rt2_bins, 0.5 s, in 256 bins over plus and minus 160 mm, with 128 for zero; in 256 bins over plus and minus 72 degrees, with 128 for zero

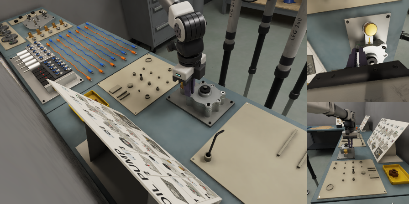R 617 131 67, 0 0 -100, -95 -31 0, 8. Base. Camera 923 521 527, -28 -65 -71, -85 51 -13

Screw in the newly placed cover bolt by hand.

0 128 128 128 128 128 133 201 128 128 128
